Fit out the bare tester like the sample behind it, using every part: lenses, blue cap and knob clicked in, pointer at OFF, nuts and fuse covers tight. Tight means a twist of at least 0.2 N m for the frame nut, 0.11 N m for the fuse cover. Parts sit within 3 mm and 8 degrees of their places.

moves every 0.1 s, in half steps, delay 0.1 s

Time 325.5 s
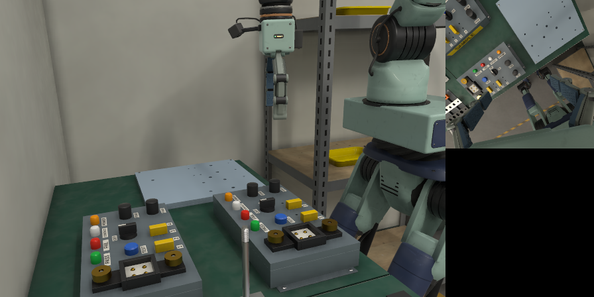C516 R527538443500600499504501600138e604432417

done
